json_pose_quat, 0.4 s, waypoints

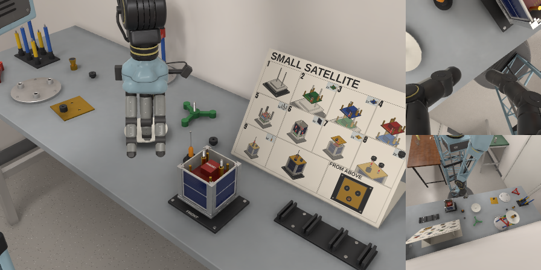R 409 -148 171, -6 1 -100, -87 -48 5, 35, tips 0 -30 176, 30 124 157, 0 28 178, -30 123 159. Base. Camera -328 -623 774, 74 33 -59, 41 -91 0
{"arm": {"position": [0.409, -0.148, 0.171], "rotation": [0.011, 0.861, -0.508, -0.029], "gripper": 0.035, "thumb": [0.000, -0.030, 0.176], "index": [0.030, 0.124, 0.157], "middle": [0.000, 0.028, 0.178], "ring": [-0.030, 0.123, 0.159]}, "base": [0.000, 0.000, 0.000]}

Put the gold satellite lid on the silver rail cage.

{"arm": {"position": [0.446, -0.060, 0.154], "rotation": [0.003, 0.956, -0.294, -0.021], "middle": [0.000, 0.027, 0.178], "ring": [-0.030, 0.125, 0.157]}}
